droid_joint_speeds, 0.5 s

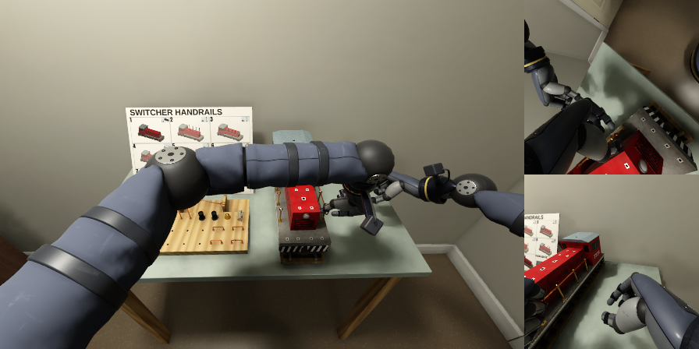R joints 57 75 -69 97 -70 30 -166, 565 -312 914, 4 64 -77, 100 0 6, 4, tips 15 32 125, 16 60 125, 6 43 74, -10 40 66, -21 39 59. L joints 90 -15 -92 70 71 -80 -10, 494 -184 938, 37 49 -79, -9 87 49, 11, tips 15 -28 125, 15 -65 125, 6 -43 73, -10 -40 66, -22 -40 59. Torso joints 656. Base. Camera 135 -2 1376, 76 -2 -65, -2 -100 0

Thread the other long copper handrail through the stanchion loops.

[0.00, 0.00, 0.00, 0.00, 0.00, 0.00, 0.00, 0.95, 0.000, 0.000, 0.000, 0.000, 0.000, 0.000, 0.000, 0.000, 0.000, 0.000, 0.000, 0.000, 0.000, 0.000, 0.000, 0.00, 0.01, 0.03, 0.05, -0.01, -0.03, 0.05, 0.88, 0.000, 0.000, 0.000, 0.000, 0.000, 0.000, 0.000, 0.000, 0.002, 0.000, 0.000, 0.000, 0.002, 0.000, 0.002, -0.002, 0.000, 0.000, 0.000]
